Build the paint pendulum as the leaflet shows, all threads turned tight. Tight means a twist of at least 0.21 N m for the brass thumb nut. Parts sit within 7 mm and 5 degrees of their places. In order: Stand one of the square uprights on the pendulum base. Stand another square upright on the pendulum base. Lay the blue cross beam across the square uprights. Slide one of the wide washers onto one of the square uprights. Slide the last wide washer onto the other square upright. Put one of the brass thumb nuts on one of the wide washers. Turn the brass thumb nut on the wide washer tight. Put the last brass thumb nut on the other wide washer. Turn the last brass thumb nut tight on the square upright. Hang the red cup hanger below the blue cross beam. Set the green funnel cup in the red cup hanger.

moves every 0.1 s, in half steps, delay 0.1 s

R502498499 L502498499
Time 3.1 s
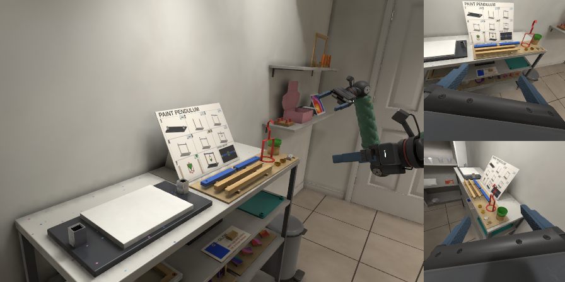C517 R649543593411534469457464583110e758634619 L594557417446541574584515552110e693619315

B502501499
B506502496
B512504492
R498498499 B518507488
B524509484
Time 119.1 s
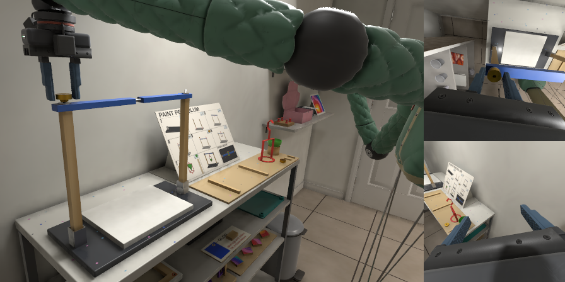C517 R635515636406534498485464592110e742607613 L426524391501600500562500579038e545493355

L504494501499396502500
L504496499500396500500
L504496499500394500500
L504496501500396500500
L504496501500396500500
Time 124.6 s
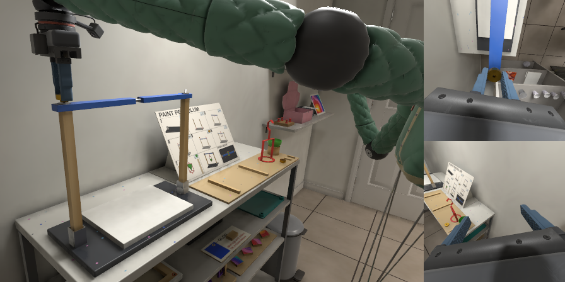C517 R635515636406534498485464592110e742607613 L426524391500600500561500421029e545493354

L504496501500606500500
L504496501500600500500
L504496499500560500500
L504496499500522500500
L504496501500504500500
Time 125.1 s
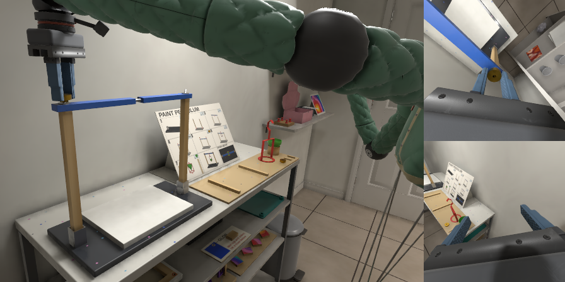C517 R635515636406534498485464592110e742607613 L426524391500600500490500401029e545493354

hold
L504496501500500500510
L504496501500500500509
hold
hold
L504496499500492500500
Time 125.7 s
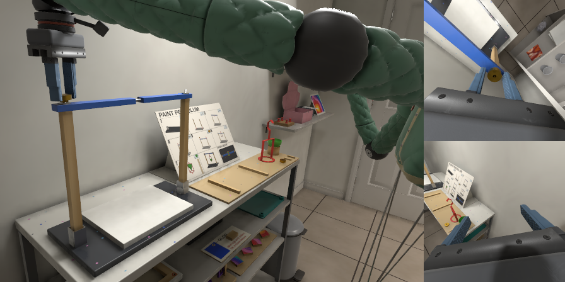C517 R635515636406534498485464592110e742607613 L426524391500600500489500401038e545493355

L504496499500456500500
L504496501500418500500
L504496501500398500500e492496521
L504496501500394500500
L504494499500394500500
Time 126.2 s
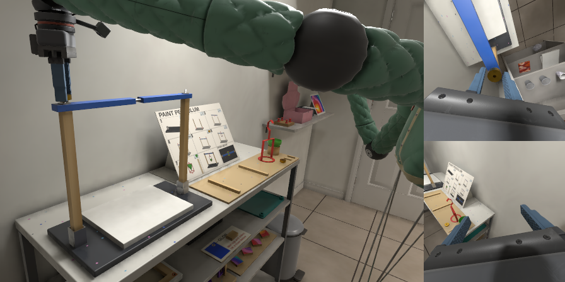C517 R635515636406534498485464592110e742607613 L426524391500600500539500408038e545493355

L504496501500396500500
L504496501499396502500
L504496501499396502500
L504496499500394500500
L504496499500394500500
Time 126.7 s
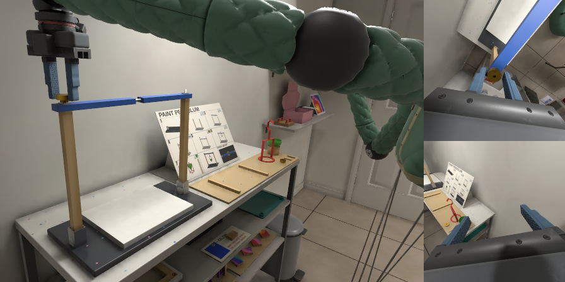C517 R635515636406534498485464592110e742607613 L426524391500600500600500492038e545493354

L504496501500394500500
L504496501500394500500
L504496501500394500500e491494522
L504496501500394500500
L504494501500394500500
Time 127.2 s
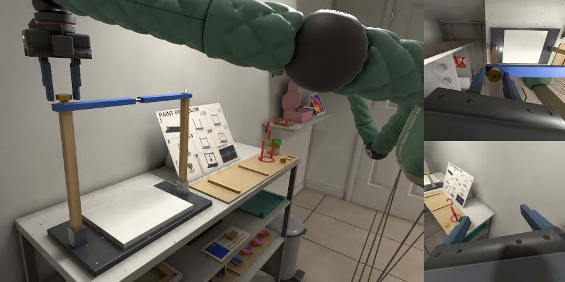C517 R635515636406534498485464592110e742607613 L426524391500600500569500572038e545493354

L504494501500394500500
L504496501500396500500
L504498501500396500500
L504498499500396500500
L504496499500394500500
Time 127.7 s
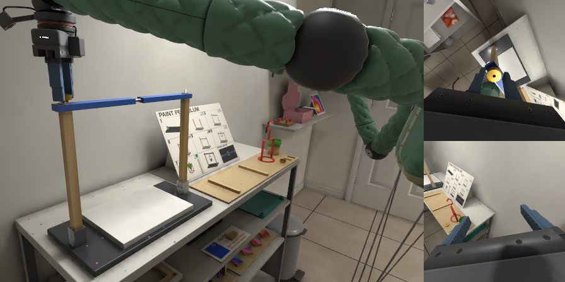C517 R635515636406534498485464592110e742607613 L426524391500600500479500598038e545493355

L504494501498394499500
L504496501498394499500
L504496501500396500500
L504496499500394500500
L504494501500394500500e492496521
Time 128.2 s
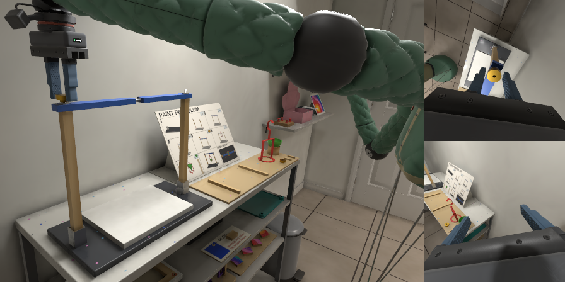C517 R635515636406534498485464592110e742607613 L426524391500600500407500536038e545494355

L504496501500392500500
L504496501500394500500
L504496499500402500500
L504494501500438500500
L504496501500478500500
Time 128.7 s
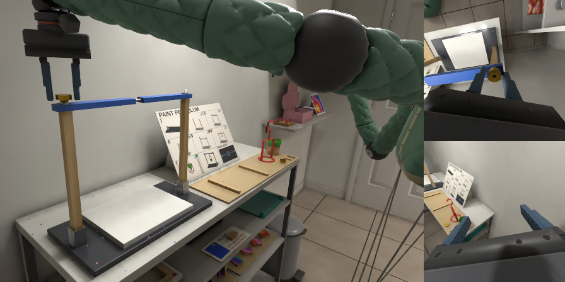C517 R635515636406534498485464592110e742607612 L426524391500600500418500443038e545494354

hold
L504496499500500500478
hold
hold
hold
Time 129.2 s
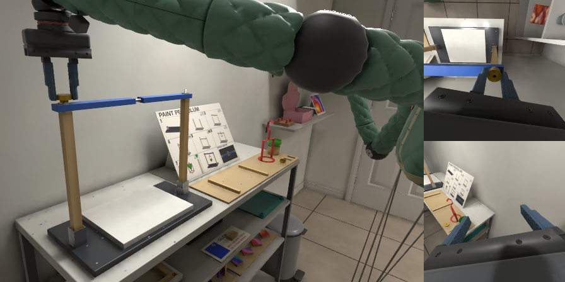C517 R635515636406534498485464592110e742607612 L426524391500600500424500435029e545494354

L504496501500508500500
L504496501500544500500
L504496501499584502500
L504496501499602502500
L504496501500606500500
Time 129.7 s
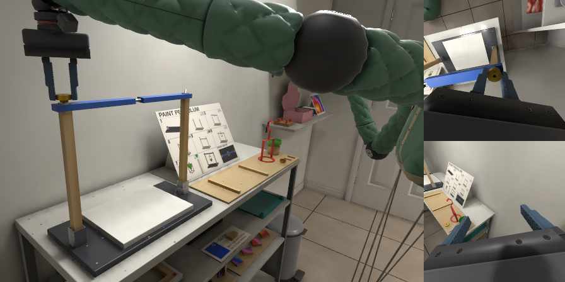C517 R635515636406534498485464592110e742607612 L426524391500600500407500462029e545494354

L504496501500606500500
L504496501499608502500
L504496501500606500500
L504496501500606500500
L504496501500604500500e494494521
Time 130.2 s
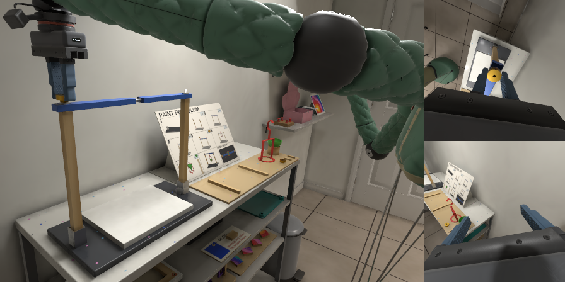C517 R635515636406534498485464592110e742607612 L426524391500600500424501565029e545494355

L504496499502604501500
L504496499502604501500
L504496501500600500500
L503496503500578500500
L504496501500550500500
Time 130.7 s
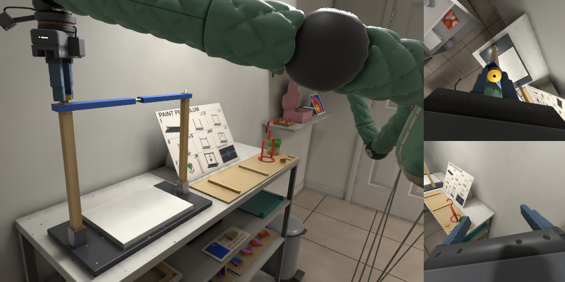C517 R635515636406534498485464592110e742607613 L426524391500600500500500600029e545493354

L504496501502536501500
L504496501502536501500
L504496501500536500500
L504496501500534500500
L504496501500534500500
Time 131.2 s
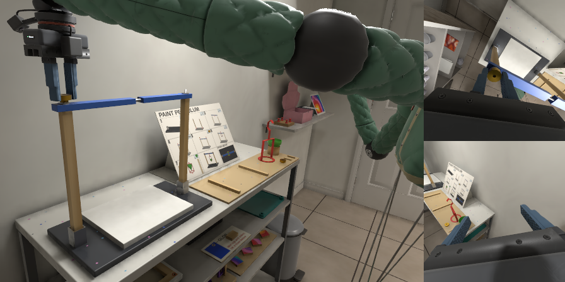C517 R635515636406534498485464592110e742607613 L426524391500600500539500592029e545494355

L504496501500536500500
L504496499500534500500
L504496499502534501500
L504496501500534500500
L504496501500540500500
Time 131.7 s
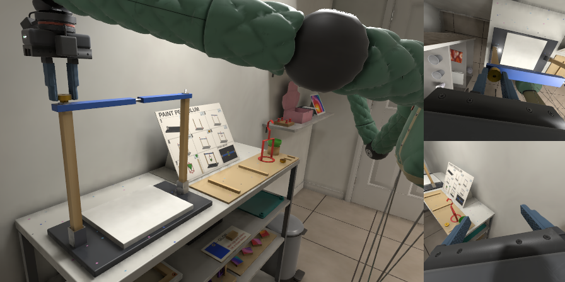C517 R635515636406534498485464592110e742607613 L426524391500600500566500575029e545494354

L504496501500564500500
L504496501500590500500
L504496501500602500500
L504496499500606500500e492496519
L504496499500606500500
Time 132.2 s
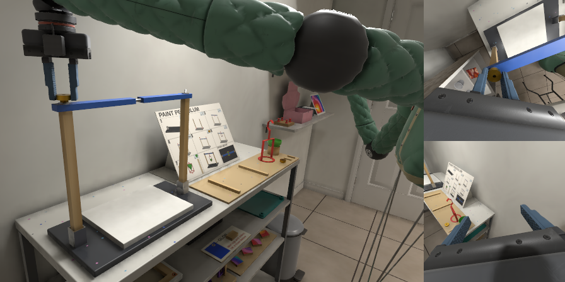C517 R635515636406534498485464592110e742607613 L426524391500600500598500517029e545494354

L504496501500600500500
L504496501500578500500
L504496501500550500500
L504496501500538500500
L504496501500534500500
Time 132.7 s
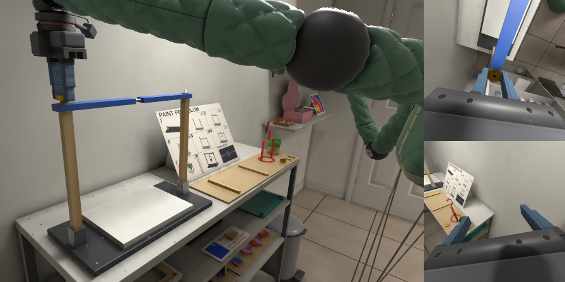C517 R635515636406534498485464592110e742607612 L426524391500600500582500443029e545493354

L504496501500534500500
L504496501500540500500
L504496501500564500500
L504496499500590500500
L504496499500604500500
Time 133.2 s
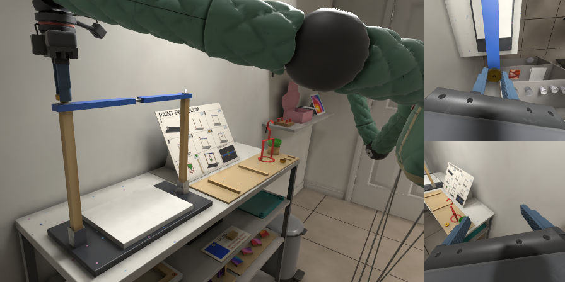C517 R635515636406534498485464592110e742607612 L426524391500600500553500415029e545493354

L504496501500598500500
L504496501500562500500
L504496501500522500500
hold
hold
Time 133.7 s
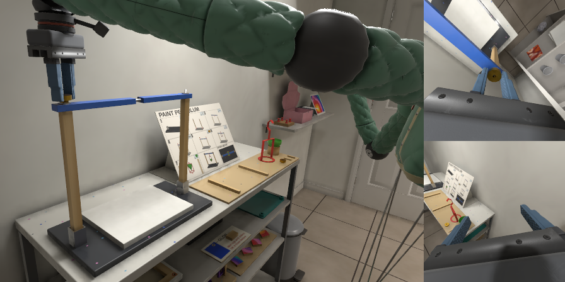C517 R635515636406534498485464592110e742607612 L426524391500600500489500401029e545494354

L504496501500500500510
L504496501500500500509
hold
hold
L504496499500492500500
